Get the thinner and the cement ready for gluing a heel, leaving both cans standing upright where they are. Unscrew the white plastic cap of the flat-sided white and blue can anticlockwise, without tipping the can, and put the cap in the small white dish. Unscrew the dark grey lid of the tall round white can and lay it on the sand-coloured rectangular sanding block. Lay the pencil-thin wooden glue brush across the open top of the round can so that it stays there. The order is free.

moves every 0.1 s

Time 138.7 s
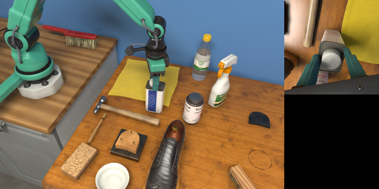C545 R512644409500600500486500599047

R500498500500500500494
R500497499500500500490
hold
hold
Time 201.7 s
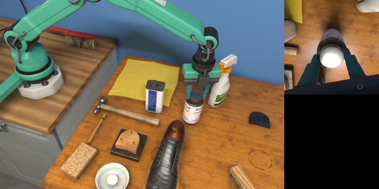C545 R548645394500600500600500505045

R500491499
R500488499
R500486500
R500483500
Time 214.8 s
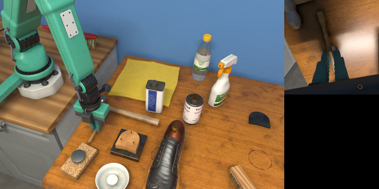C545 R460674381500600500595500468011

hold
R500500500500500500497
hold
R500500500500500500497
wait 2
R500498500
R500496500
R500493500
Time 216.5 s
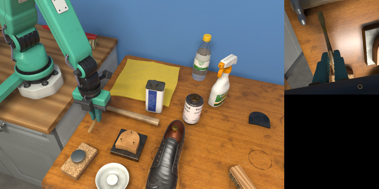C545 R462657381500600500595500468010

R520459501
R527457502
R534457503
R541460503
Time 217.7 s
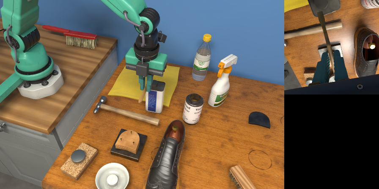C545 R507626386500600500595500468010

R560493509
R559498509
R558501509
R554506509
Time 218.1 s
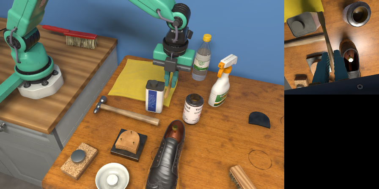C545 R526626389499600500595501468010

R551509510
R545512509
R540515508
R533518507
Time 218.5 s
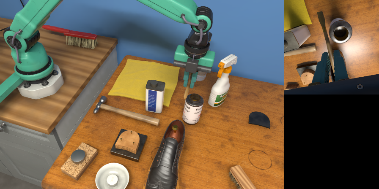C545 R541630392499600500595501468010

R526520506
R519521505
R513521504
R508519502
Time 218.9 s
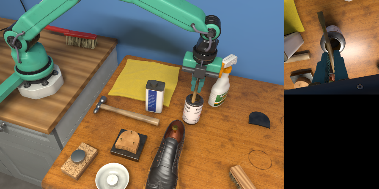C545 R547636393499600500595501468010

R504516501
R502512501
R501508501
hold
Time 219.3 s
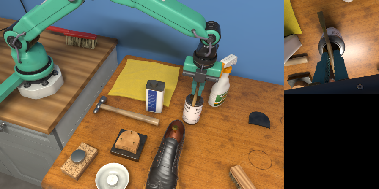C545 R548640394500600500595500468010

R500502500
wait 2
R500501500
R500503500
R500505501
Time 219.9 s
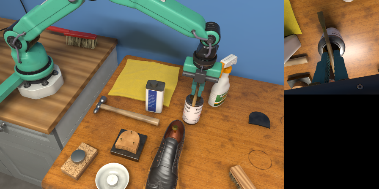C545 R548641394500600500595500468010

R500505501
R501505500
R501504500
R500504500
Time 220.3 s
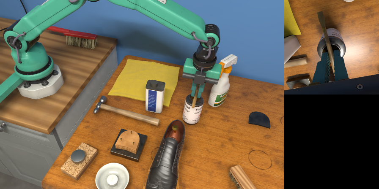C545 R548643394500600500595500468010

R500503500
R500503500
R500502500
R500502500
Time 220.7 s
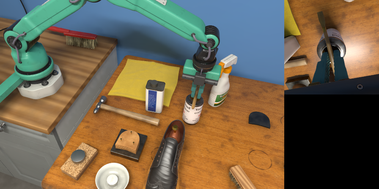C545 R548644394500600500595500468010

hold
hold
R500502500
hold
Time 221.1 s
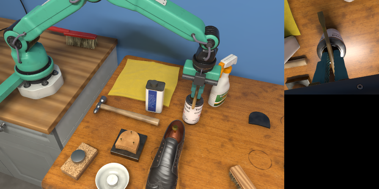C545 R548644394500600500595500468011

R500503500
R500500500
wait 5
R500500500500500500503
hold
hold
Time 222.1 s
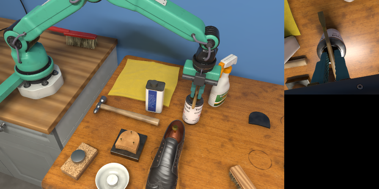C545 R548644394500600500595500468013

hold
R500500500500500500505
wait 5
R500499500
R500497500500500500504
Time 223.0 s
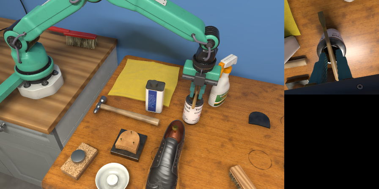C545 R548644394500600500595500468018

R500496500
R500495500500500500510
R500493500
R500491500500500500508
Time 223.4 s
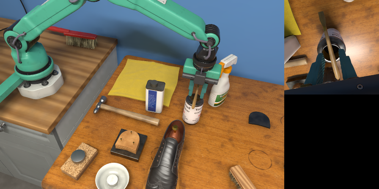C545 R548642394500600500595500468028

R500488500
R500486500500500500512
R500482500
R499478500500500500512
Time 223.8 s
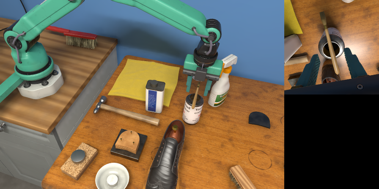C545 R548638394500600500595500468048

R499473499
R497469498500500500512
R494465495
R488463491500500500512
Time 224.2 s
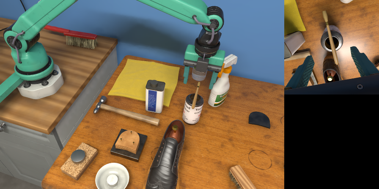C545 R547628393500600500595500468073

R482463486
R476464482500500500512
R470468479
R466472477500500501512
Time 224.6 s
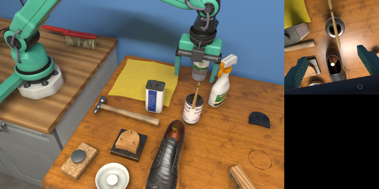C545 R540616388500600500595500468097

R464476474
R463479473
R463482473
R464485474500500500500
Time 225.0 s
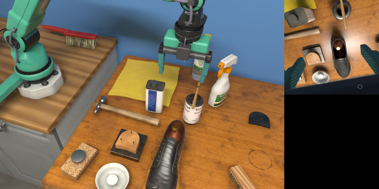C545 R530610380500600500595500468109

R467488477
R470491479
R474493483
R479495486
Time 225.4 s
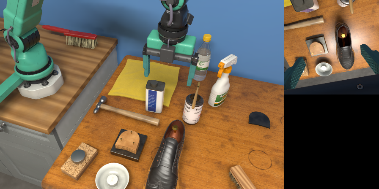C545 R518605372500600500595500468109

R484497490
R489498492
R493499495
hold
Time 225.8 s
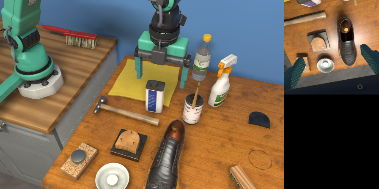C545 R514605369500600500595500468109

hold
hold
hold
hold
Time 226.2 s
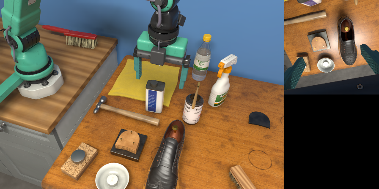C545 R513604369500600500595500468109

hold
hold
hold
hold
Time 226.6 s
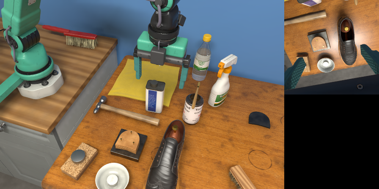C545 R513604369500600500595500468109

done
